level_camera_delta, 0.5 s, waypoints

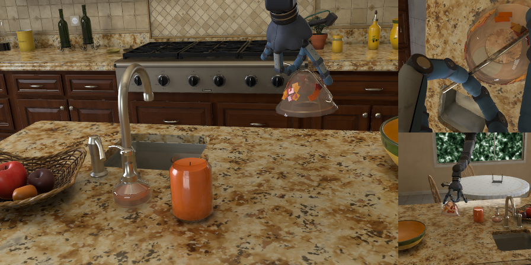R 223 217 1042, 26 86 44, -72 48 -51, 0, tips 0 -6 132, 92 0 145, -1 8 133, -99 0 141. Base. Camera 1411, -2 33 94, 100 5 0

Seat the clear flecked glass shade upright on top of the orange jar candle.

R500500499500500500500t499516486i500500500m503472469r499500500 B372513499
